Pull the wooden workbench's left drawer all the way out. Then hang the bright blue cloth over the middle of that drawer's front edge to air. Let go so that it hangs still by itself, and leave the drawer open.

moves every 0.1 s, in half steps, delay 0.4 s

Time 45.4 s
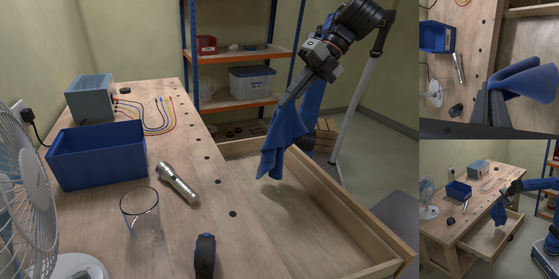C532 R555571397440578484576562521005

R582534508
R580534512499500502500
R578534516498500504500
R578538518498500505500
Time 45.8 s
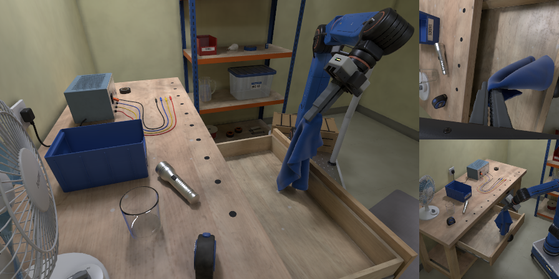C532 R572579395442580484577560521005

R576542517498500505500
R568542515498500504500
R560544514500500504500
R552548515499500506500
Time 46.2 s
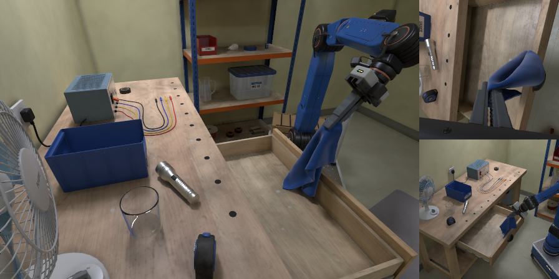C532 R591588398439577483575563521005

R548552515499500508500
R544556513497500507500
R543558511497500507500
R537562510499500508500
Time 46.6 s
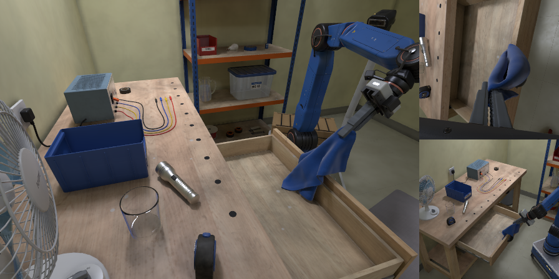C532 R605598400435574482571567520005

R531566510499500508500
R521566507498500510500
R514562504498500510500
R504560502498500510500
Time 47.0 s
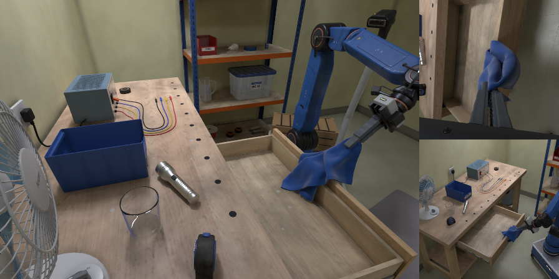C532 R614610403431569481567572518005

R496558505496500509500
R490558502496500509500
R487556501498500510500
R482552496498500510500
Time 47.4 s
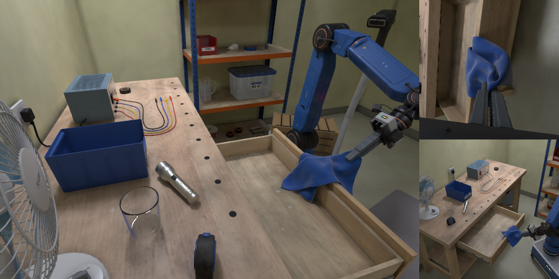C532 R618625404426564480561577517005

R480546495499500508500
R477544496497500507500
R478544495496498509500
R479538493498498510500
